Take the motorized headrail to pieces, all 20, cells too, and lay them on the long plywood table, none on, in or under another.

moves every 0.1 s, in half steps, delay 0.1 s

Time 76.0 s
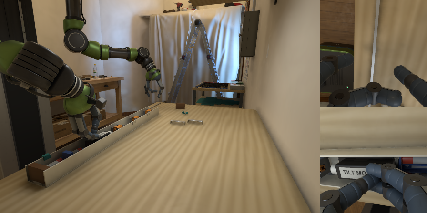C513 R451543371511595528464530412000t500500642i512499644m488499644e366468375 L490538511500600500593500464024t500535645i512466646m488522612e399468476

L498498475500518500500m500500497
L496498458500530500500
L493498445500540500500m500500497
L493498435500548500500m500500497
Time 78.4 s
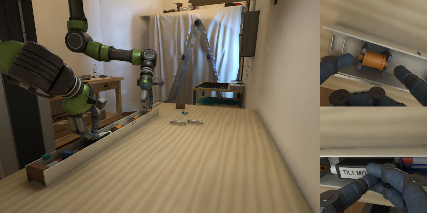C513 R451543371511595528464530412000t500500642i512499644m488499644e366468375 L484546458500600501484501401025t500535645i512466646m488522598e403468479

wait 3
L500500500
hold
Lt500492500i500503501
hold
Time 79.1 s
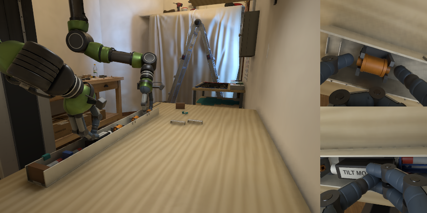C513 R451543371511595528464530412000t500500642i512499644m488499644e366468375 L484548458500600500484500401024t500535645i512466646m488522598e404468479

Lt500492500i500503501
Li500504501
Lt500497500i500505501
Lt500496500i500505501
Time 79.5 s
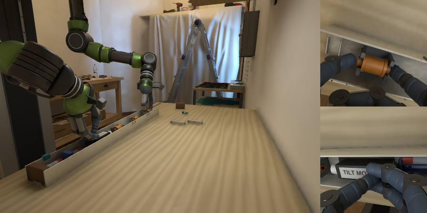C513 R451543371511595528464530412000t500500642i512499644m488499644e366468375 L484548458500600500484500401015t500527646i512470648m488522598e404468479

Lt500495500i500506500
Lt500494499i500507499
Li500508499
Lt500494498
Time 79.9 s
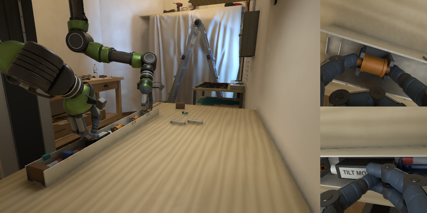C513 R451543371511595528464530412000t500500642i512499644m488499644e366468375 L484548458500600500484500401012t500526646i512473648m488522598e404468479

hold
Lt500495498
Lt500495498
hold
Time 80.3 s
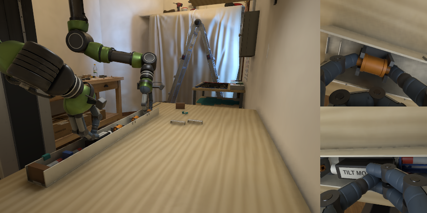C513 R451543371511595528464530412000t500500642i512499644m488499644e366468375 L484548458500600500484500401011t500526645i512473649m488522598e404468479

hold
L500494500
L500486500
L500474500
